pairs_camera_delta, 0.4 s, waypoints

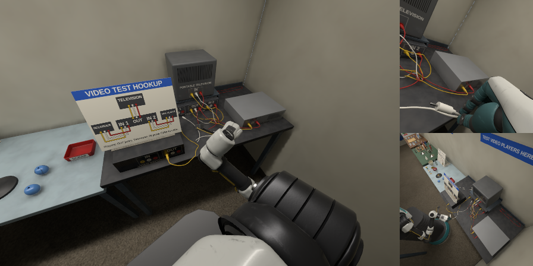R 131 12 651, 10 37 92, 53 -80 27, 0, tips 16 41 126, 17 55 127, 6 45 63, -10 43 56, -22 42 51. Base. Head -38 45. Camera 669, 1 -69 -73

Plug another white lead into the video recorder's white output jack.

position x=+4 y=+29 z=+4 rotation rx=-4.9 ry=+0.0 rz=+0.0 grip=+1 thumb thumb_x=+0 thumb_y=+12 thumb_z=-4 index index_x=+2 index_y=-15 index_z=-5 middle middle_x=+0 middle_y=+0 middle_z=+1 ring ring_x=+0 ring_y=+0 ring_z=+0 little little_x=+1 little_y=-1 little_z=+1 | base forward=+0 left=+0 turn_left=+0.0
